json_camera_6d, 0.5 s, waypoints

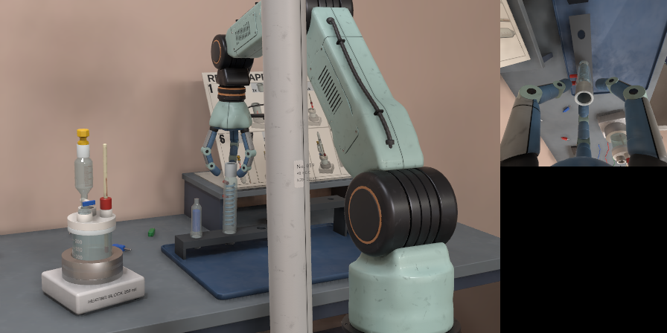R -44 5 1547, -3 98 21, -14 21 -97, 42, tips 0 -29 146, 25 15 146, -25 15 146. Base. Camera 1403, 3 -98 -21
{"arm": {"position": [-0.044, 0.005, 1.547], "rotation": [0.990, 0.058, -0.129, -0.138, 0.207, -0.968], "gripper": 0.042, "thumb": [0.000, -0.029, 0.146], "index": [0.025, 0.015, 0.146], "middle": [-0.025, 0.015, 0.146]}, "base": [0.000, 0.000, 0.000]}

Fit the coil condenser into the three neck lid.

{"arm": {"position": [-0.042, 0.005, 1.547], "rotation": [0.990, 0.058, -0.129, -0.138, 0.208, -0.968], "gripper": 0.035, "thumb": [0.000, -0.025, 0.146], "index": [0.021, 0.012, 0.145], "middle": [-0.021, 0.012, 0.145]}, "base": [0.000, 0.000, 0.000]}
